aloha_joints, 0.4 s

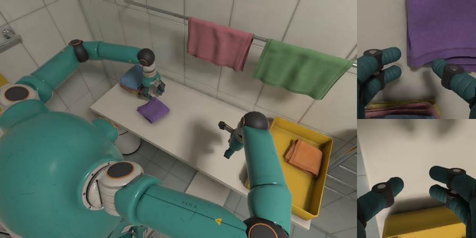R joints 78 106 -68 116 -71 66 -155, 409 -383 989, 17 19 -97, 98 2 18, 28, tips 0 -23 146, 12 22 147, -12 22 147. L joints 92 43 -70 94 -97 90 -123, 498 74 932, 8 2 -100, -97 23 -7, 33, tips 0 25 145, 12 -25 146, -12 -25 146. Torso joints 465. Base. Camera -9 -459 1667, 48 37 -79, 58 -81 -2
[1.612, 0.752, -1.223, 1.644, -1.688, 1.564, -2.145, 0.26, 0.000, 0.025, 0.145, 0.012, -0.025, 0.146, -0.012, -0.025, 0.146, 1.359, 1.855, -1.186, 2.021, -1.240, 1.150, -2.709, 0.22, 0.000, -0.023, 0.146, 0.012, 0.022, 0.147, -0.012, 0.022, 0.147, 0.465, 0.000, 0.000, 0.000]

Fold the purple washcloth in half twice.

[1.575, 0.712, -1.231, 1.531, -1.653, 1.554, -2.170, 0.22, 0.000, 0.022, 0.145, 0.012, -0.022, 0.146, -0.012, -0.022, 0.146, 1.359, 1.855, -1.186, 2.022, -1.240, 1.150, -2.709, 0.22, 0.000, -0.023, 0.146, 0.012, 0.022, 0.147, -0.012, 0.022, 0.146, 0.465, 0.000, 0.000, 0.000]
